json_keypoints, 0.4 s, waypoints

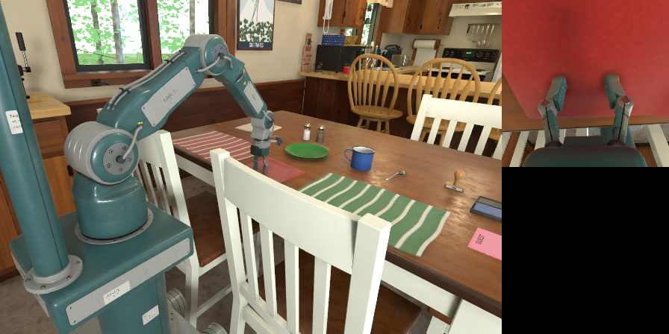R 56 -595 771, 0 -1 -100, -99 14 0, 41. Base. Camera -585 248 1232, 58 -71 -39, -77 -64 3
{"arm": {"points": [56.3, -594.5, 891.0, 86.2, -599.5, 770.9, 25.6, -590.8, 771.1]}, "base": [0.0, 0.0, 0.000]}

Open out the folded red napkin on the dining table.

{"arm": {"points": [83.8, -553.8, 906.2, 109.3, -555.4, 786.2, 58.4, -552.1, 786.2]}}
